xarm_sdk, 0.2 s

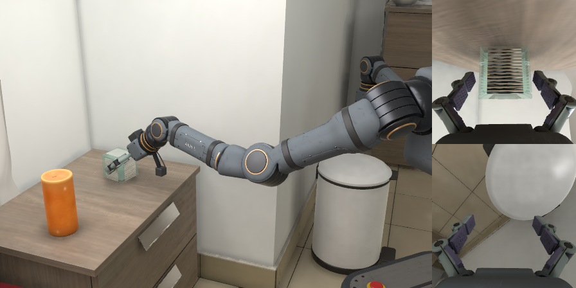R 641 -216 34, 0 0 -100, 0 100 0, 106. L 681 645 40, 64 42 -64, -55 83 0, 106. Camera -691 941 657, 85 -37 -37, -40 -92 0
right.set_servo_cartesian([640.6, -216.3, 33.6, -179.8, -0.1, 180.0])
right.set_gripper_position(850)
left.set_servo_cartesian([680.6, 645.1, 40.0, -179.6, 50.2, -146.2])
left.set_gripper_position(850)

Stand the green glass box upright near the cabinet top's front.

right.set_servo_cartesian([640.4, -216.3, 33.5, -179.9, -0.1, 180.0])
left.set_servo_cartesian([684.2, 646.8, 31.0, -179.8, 50.4, -146.4])
